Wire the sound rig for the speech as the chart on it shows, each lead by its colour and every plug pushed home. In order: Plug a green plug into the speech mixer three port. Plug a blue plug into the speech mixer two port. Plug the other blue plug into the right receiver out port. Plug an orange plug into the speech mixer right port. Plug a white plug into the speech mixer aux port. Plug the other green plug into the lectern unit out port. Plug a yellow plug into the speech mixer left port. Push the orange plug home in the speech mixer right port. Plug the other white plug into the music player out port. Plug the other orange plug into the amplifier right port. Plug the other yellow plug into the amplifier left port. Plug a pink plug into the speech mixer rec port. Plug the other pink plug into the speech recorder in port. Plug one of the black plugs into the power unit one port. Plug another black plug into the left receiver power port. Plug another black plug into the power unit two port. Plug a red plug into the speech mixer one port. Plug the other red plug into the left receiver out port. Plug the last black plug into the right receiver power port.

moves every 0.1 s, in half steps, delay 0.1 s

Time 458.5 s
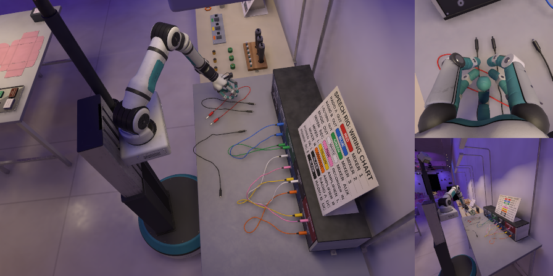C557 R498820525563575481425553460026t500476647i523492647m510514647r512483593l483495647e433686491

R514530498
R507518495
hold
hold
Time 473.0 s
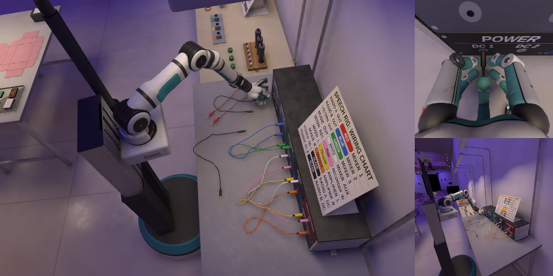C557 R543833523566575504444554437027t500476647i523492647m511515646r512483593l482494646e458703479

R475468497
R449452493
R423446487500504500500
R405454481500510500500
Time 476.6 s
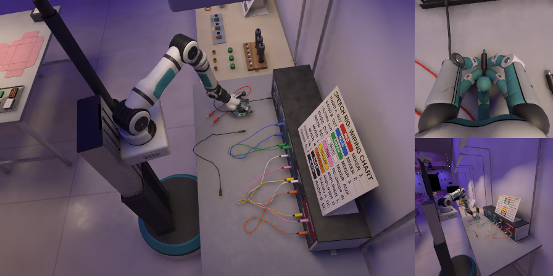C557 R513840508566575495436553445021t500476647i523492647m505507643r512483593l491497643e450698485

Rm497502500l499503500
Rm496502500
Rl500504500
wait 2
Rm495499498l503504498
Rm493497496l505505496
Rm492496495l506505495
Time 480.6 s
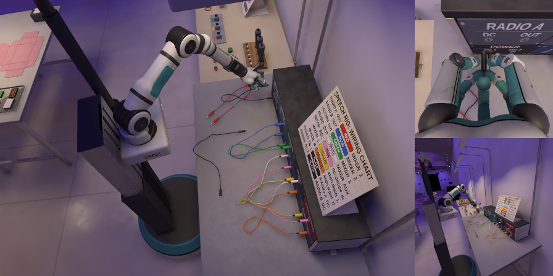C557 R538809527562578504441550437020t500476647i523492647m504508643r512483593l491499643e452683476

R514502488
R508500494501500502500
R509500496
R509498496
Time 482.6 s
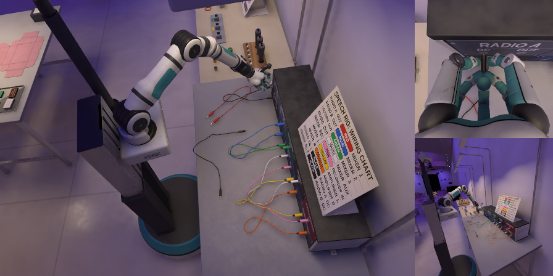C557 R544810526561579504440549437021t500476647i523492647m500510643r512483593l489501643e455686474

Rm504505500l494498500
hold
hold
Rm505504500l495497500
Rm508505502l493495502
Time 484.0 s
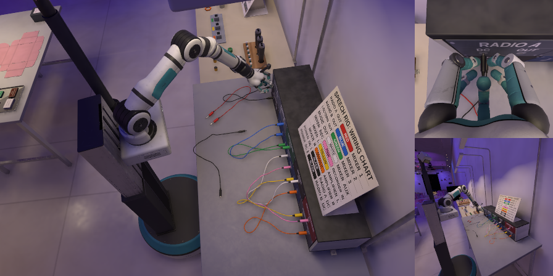C557 R543811525563577504442551437029t500475647i523492647m513518647r512483593l478493647e454686475

R480510498501500493500
R486506497500500496500
hold
hold
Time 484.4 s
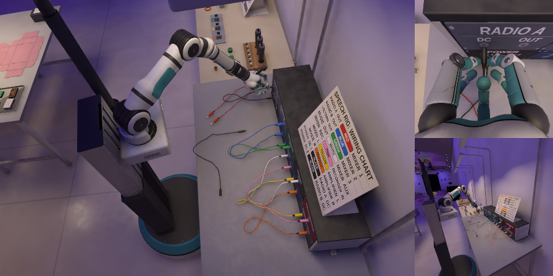C557 R540813526566575504444553437029t500475647i523492647m513518647r512483593l478493647e453686476

hold
Rm496495500l506502500
Rm494493497l510503497
Rm494492497l510503496
Rm494491495l511503495
Rm494492496l510503495
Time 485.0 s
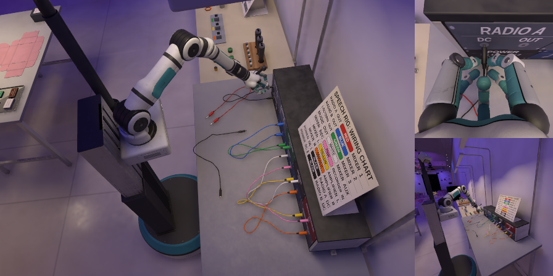C557 R540813526566575504444553437024t500475647i523492647m508511644r512483593l487496644e453686476

Rm494492496l509503496
Rm495493496l509503496
Rm494492495l509503495
Rm494492494l510503494
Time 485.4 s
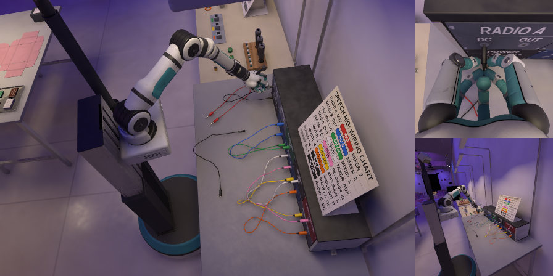C557 R540813526566575504444553437020t500476647i523492647m505506643r512483593l493497642e453686476

Rm493492494l510504494
Rm493492494
Rl510504494
R501496497l510504493
R507494497m492492493
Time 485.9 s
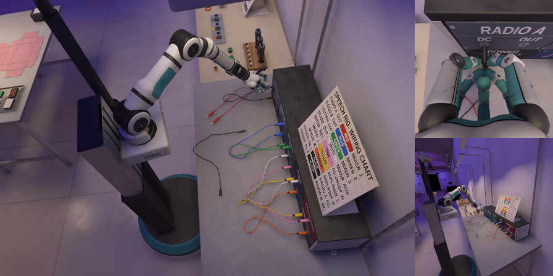C557 R540812526566575504444553437019t500476647i523492647m505505643r512483593l494497642e453686476

R513494499l510505493
R517494499m492491492l510504493
R521496498m494490492l511504492
R523496497l512502492
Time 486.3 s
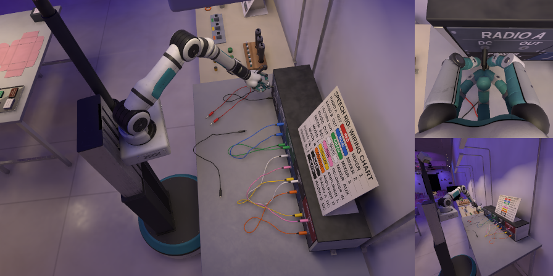C557 R542812526566575505444553437020t500476647i523492647m503508643r512483593l493500642e454687476

R523496497
R522496495501502497500m495487491
R524498496m495487492l513501492
hold
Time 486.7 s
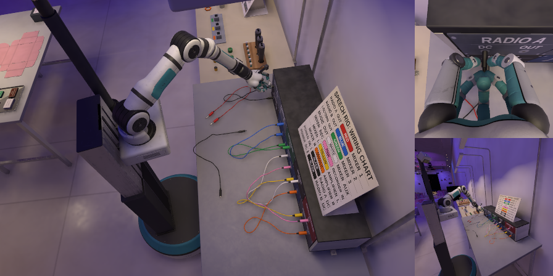C557 R543812526566575505444553437021t500476647i523492647m502510643r512483593l492503641e455688476

R518498497
R507498495
R496498495
R496498495
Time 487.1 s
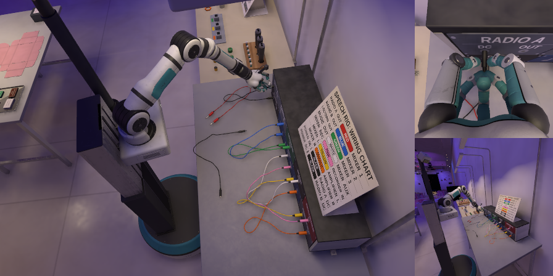C557 R543812526566575504444553437020t500476647i523492647m503508643r512483593l494500641e454687476

Rm493489492l511502493
Rl510504493
hold
Rm503504500l494498501
Rm504505500
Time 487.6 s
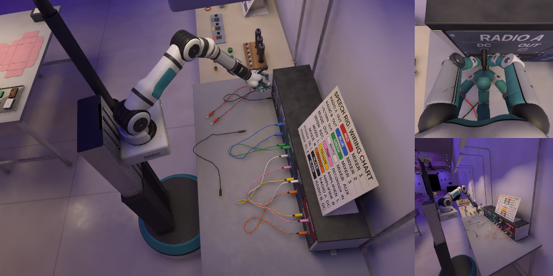C557 R542812526566575504444553437019t500476647i523492647m504507643r512483593l495500641e454687476

hold
Rm504504500l495497500
Rm505506502l491496503
Rm504504503l493497504
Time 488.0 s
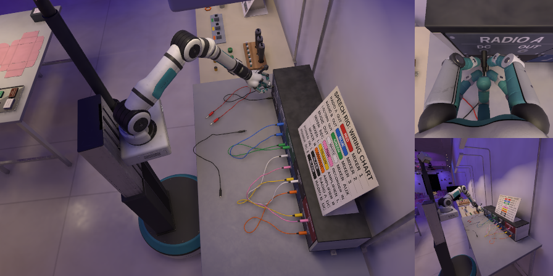C557 R543812526566575504444554437025t500476647i523492647m509513643r512483593l487497642e454687476

Rm502501503l496498503
Rl499499502
Rm500499501l500500502
hold
Rl500500501
hold
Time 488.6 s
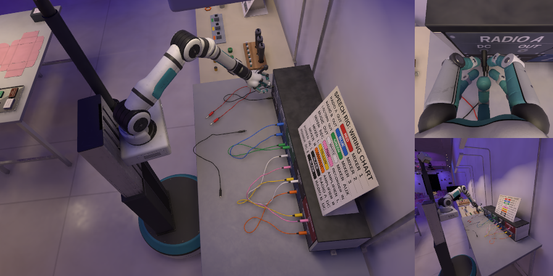C557 R543812526566575504444554437027t500476647i523492647m511515646r512483593l482495647e454687476

hold
R490486496
R478472494
R453460491
R429458486
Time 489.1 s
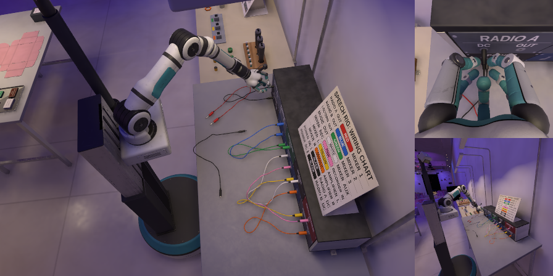C557 R541809525566575504444554437027t500476647i523492647m511515646r512483593l482495647e453684476

R418470469
R417492448
R424508432500498500500
R430514425
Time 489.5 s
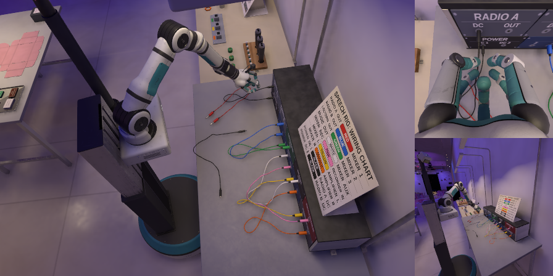C557 R522804517567574505444554437027t500476647i523492647m511515646r512483593l482495647e444670473

R432516420498498501500
R431516418
R432516420500498500500
R433516422
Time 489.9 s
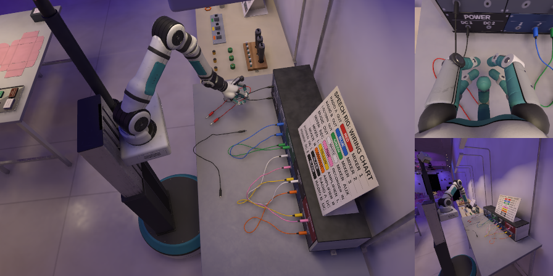C557 R507807500567574506445554436027t500476647i523492647m511515646r512483593l482495647e442665470

R436516420500498500500
R437520418
R438526420500498500500
R440530423
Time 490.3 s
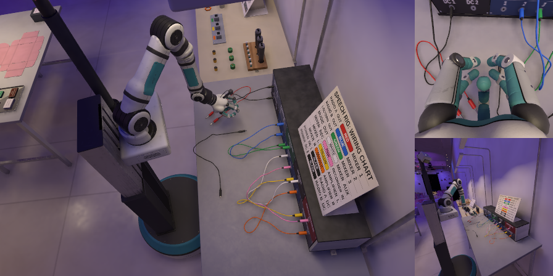C557 R493812483566574507447554435027t500476647i523492647m511515646r512483593l482495647e443665469

R451546436
R468560450
R490556472498498501500
R505542491
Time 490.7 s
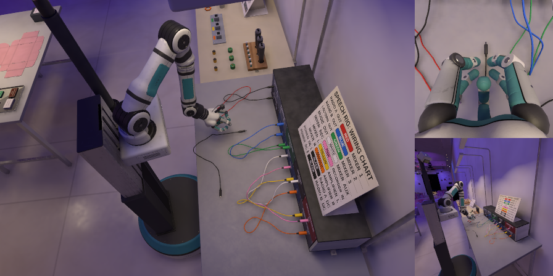C557 R484823471566575508447554434027t500476647i523492647m511515646r512483593l482495647e450677473

R506522500
hold
hold
hold
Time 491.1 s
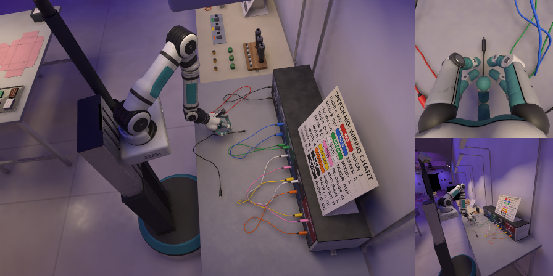C557 R485827471566575508447553434027t500476647i523492647m511515646r512483593l482495647e452680474

R511502500
R527508502
R548518501
R561524505
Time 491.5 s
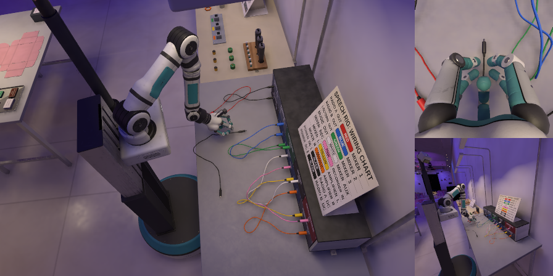C557 R488828471566575508447553434027t500476647i523492647m511515646r512483593l482495647e453681472

R552528504
R532528504
R513526501
R504524498502498499500
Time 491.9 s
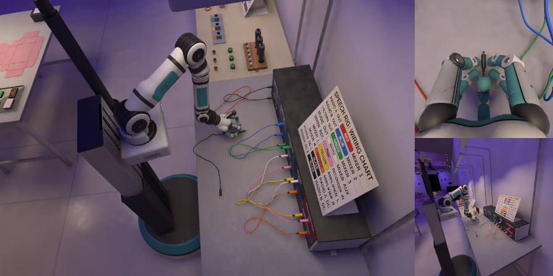C557 R499835473566575507447553434027t500476647i523492647m511515646r512483593l482495647e460688469

R499518498
R498514496
R498510496
R499504498
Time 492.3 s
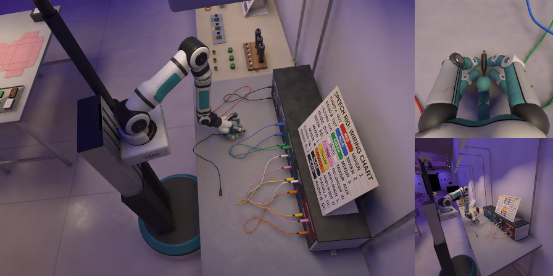C557 R499839473566575508448554434027t500476647i523492647m511515646r512483593l483494646e462692470

Rm499502502l498502501
R501502497m498504502l496504502
Rm496505502l494505502
Rm496508503l492506503
Rm492498500l504507500
R499504498m490491493l510506495
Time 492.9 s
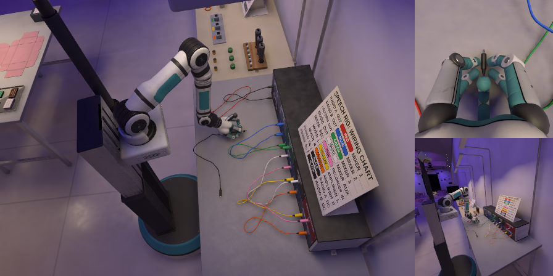C557 R500839473566574509448554434025t500476647i523492647m510513646r512483593l484494646e462692470

Rm491492493l510506494
Rm496496496l504503497
Rm497499499l497503501
Rm496499498l496503502
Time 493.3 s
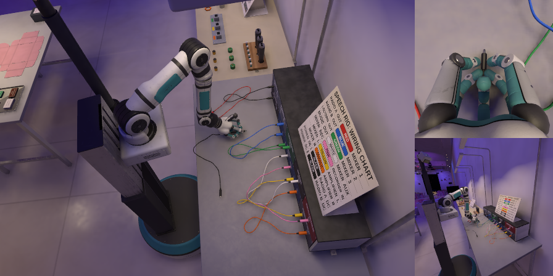C557 R500840473566575509448554434020t500476647i523492647m505508643r512483593l490497643e462692470

Rm496498498
Rm497498498l496503502
Rl495502503
Rl494502503
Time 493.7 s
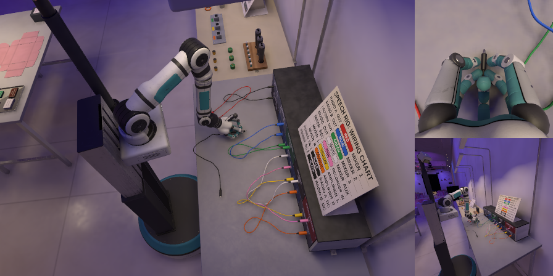C557 R500840473566574509448554434020t500476647i523492647m504508643r512483593l490497644e462692470

Rm498498498l493501503
Rm499498499l492501504
Rm499499499
Rm500499500l491500504
Rm501500500l490500504
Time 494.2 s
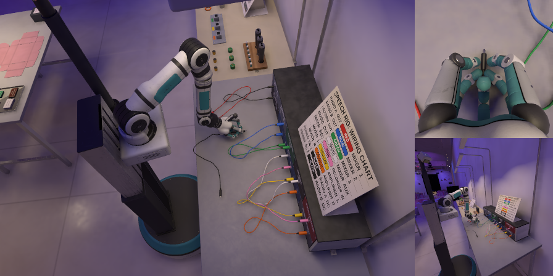C557 R500840472566574509448554434020t500476647i523492647m504508643r512483593l489497645e462692470

Rm501501501l489499505
Rm502502501l488499505
R500498500m490492492l507506496
R500496500
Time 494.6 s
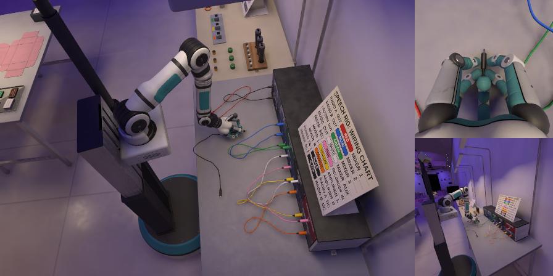C557 R500840472566574509448554434021t500476647i523492647m505509644r512483593l488496645e462692470

hold
R497496499
hold
R498494496m493493493
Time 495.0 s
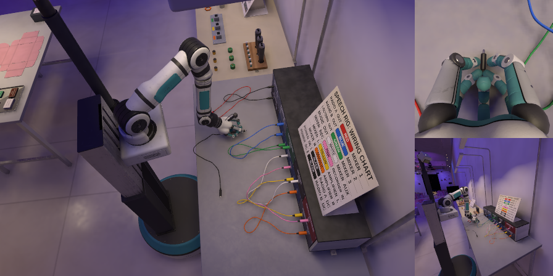C557 R500840473566575509448554434019t500476647i523492647m502506641r512483593l489498645e462692470

R498492496
R499486498m492493493
R497476499
R499458503
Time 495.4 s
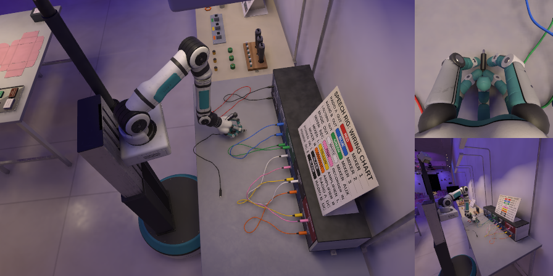C557 R500837473566575509448554434019t500476647i523492647m501506641r512483593l489498645e461689469

R505432511
R513424527500502500500
R528442557500504500500
R543468582500506500500
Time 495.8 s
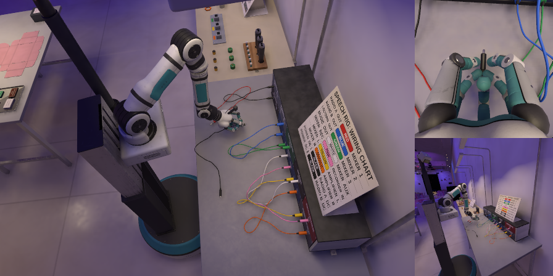C557 R502824478566574508447554434019t500476647i523492647m501506641r512483593l489498645e453675468

R553486591
R563502584500504500500
R577518570500506500500
R586532551
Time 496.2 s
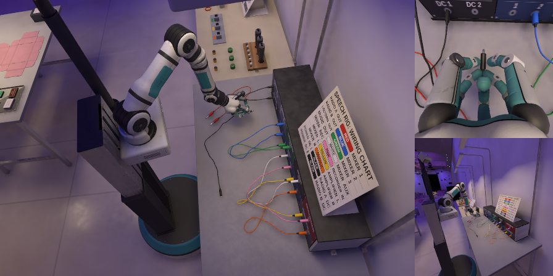C557 R515823497566575505445553436019t500476647i523492647m501506641r512483593l489498645e453680473

R586542525
R579540508502500499500
R565524501
R545508499
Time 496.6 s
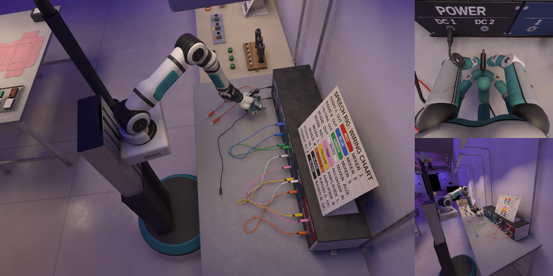C557 R534831503566575504444553437019t500476647i523492647m501506641r512483593l489498645e460693472

R521498498
R505498496500500500500
hold
R498498496
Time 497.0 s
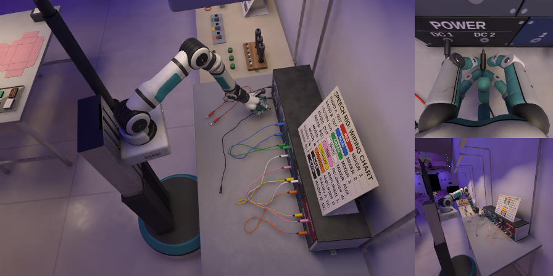C557 R538832503566575504444553437019t500476647i523492647m501506641r512483593l489498645e461694471

R503496497501500502500
R516494496501496508500
R524494494500494511500
R519496494
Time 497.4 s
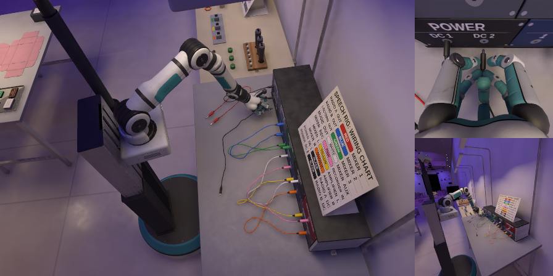C557 R541832503563577506443551436019t500476647i523492647m501506641r512483593l489498645e463693469

R511498495
R506496500
R506496500500500500500
R506498498
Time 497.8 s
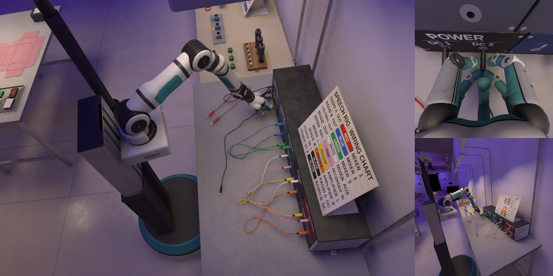C557 R543831503562578506443550435019t500476647i523492647m501506641r512483593l489498645e464694468

R505498496
hold
hold
R504496498
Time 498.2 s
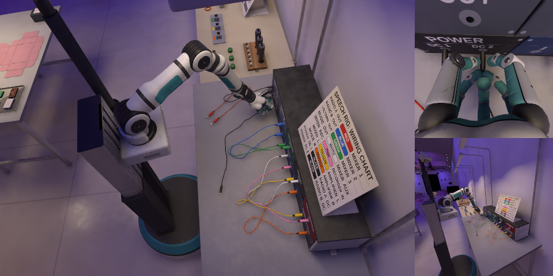C557 R544832502562579506443550435019t500476647i523492647m501507642r512483593l488498645e464694468

R506496500
R506496500
R508496499500500500500
hold
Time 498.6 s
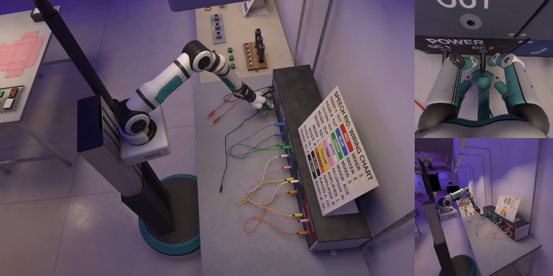C557 R545831503561579506442550435020t500476647i523492647m499508642r512483593l488499645e464695468

hold
hold
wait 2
Rm504505500l494498500
hold
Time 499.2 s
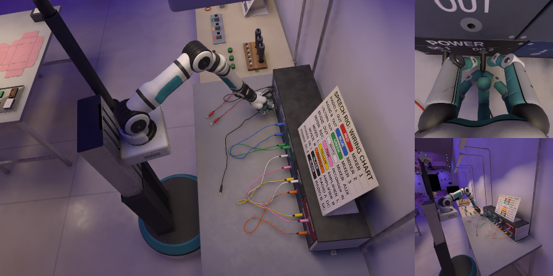C557 R545831503561579506442550435020t500476647i523492647m499509642r512483593l487500645e464695468

hold
Rm505504500l494497500
Rm508506503l494496501
Rm510506505l496496501
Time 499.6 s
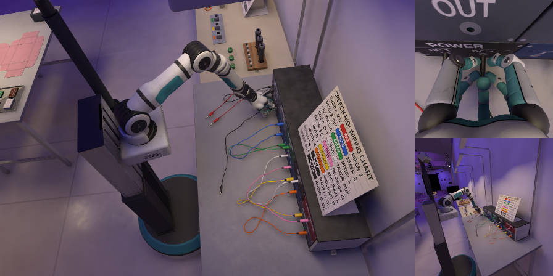C557 R546831503561579506442550435023t500476647i523492647m503513641r512483593l482498645e465695468

Rl499497501
Rm505502503
Rm502500501
hold
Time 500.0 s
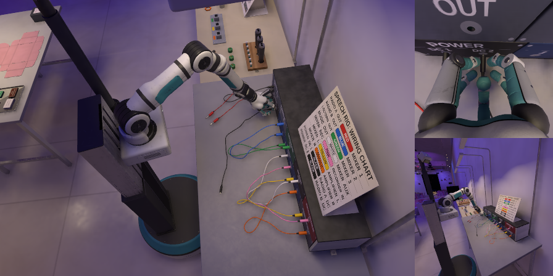C557 R546831503562579506442550435030t500476647i523492647m513518646r512483593l479494646e464695468

hold
R490504498501502497500
R482510499501504493500
R478512500501504491500
R480510500501502493500
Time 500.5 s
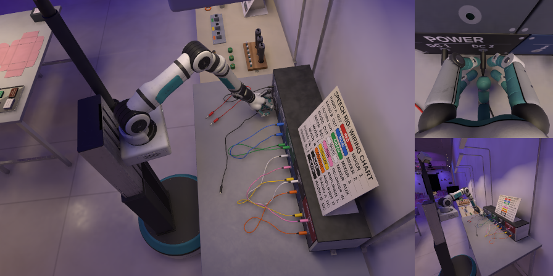C557 R543833503565576505443552437030t500475647i523492647m513518646r512483593l479494646e463696470

R488504498500502496500
hold
hold
hold
